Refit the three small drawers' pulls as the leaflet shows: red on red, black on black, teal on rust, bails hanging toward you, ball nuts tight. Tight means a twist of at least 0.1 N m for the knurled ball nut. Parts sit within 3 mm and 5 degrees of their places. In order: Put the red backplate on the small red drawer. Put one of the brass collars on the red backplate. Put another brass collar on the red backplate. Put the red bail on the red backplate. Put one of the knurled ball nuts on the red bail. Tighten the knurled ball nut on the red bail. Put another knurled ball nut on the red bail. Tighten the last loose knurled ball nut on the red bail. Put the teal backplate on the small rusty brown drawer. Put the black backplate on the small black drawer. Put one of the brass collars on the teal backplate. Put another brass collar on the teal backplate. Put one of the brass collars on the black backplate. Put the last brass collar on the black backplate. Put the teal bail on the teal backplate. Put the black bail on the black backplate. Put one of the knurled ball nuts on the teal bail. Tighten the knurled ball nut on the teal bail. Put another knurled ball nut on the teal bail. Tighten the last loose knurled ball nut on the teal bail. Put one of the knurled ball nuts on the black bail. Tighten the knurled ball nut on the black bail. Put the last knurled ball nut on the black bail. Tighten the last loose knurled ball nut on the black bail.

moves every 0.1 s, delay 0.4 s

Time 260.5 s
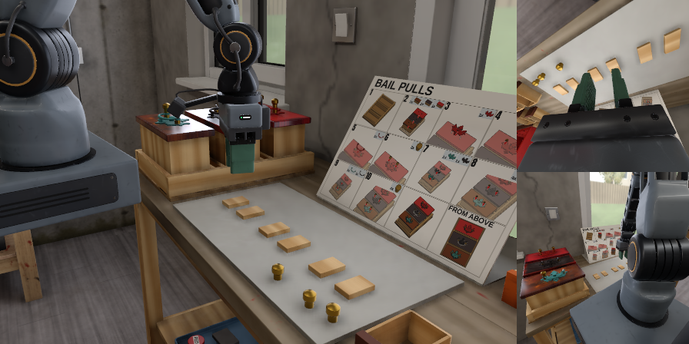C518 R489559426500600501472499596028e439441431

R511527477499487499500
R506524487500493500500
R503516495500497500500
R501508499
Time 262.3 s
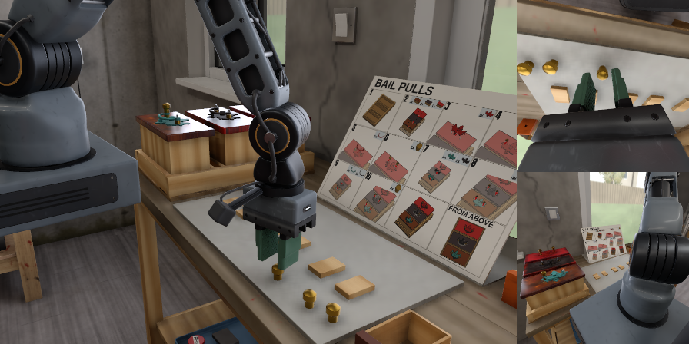C518 R503585399500600500425499566028e462462413

R500500500
R500499500499500499472
hold
R500500501500500500500
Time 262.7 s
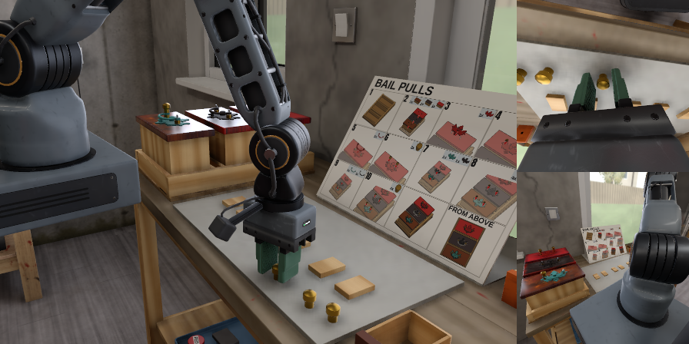C518 R503589398500600501425499566028e465465412

hold
R500500500
hold
hold
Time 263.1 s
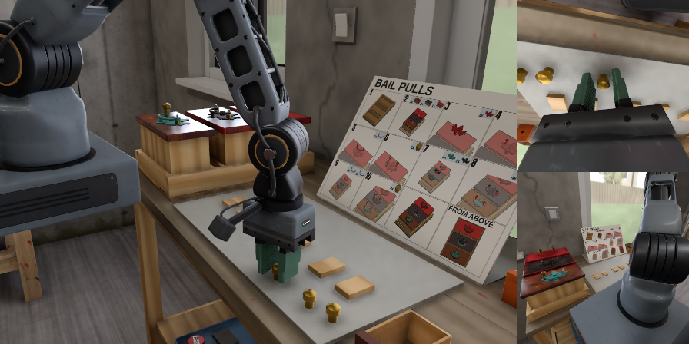C518 R503589398500600500425500566028e464465413

hold
hold
hold
R500496500
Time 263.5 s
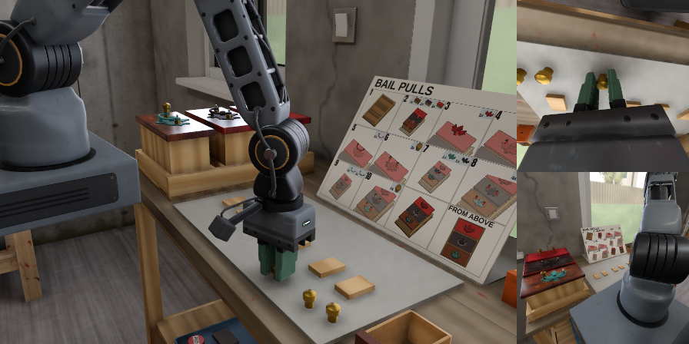C518 R503589398500600500425500566017e465465412

R500492502500499500500
R497484507500495500500
R493478514500488500500
R486473525500479500500
R481471535500470500500
R477470544500463500500
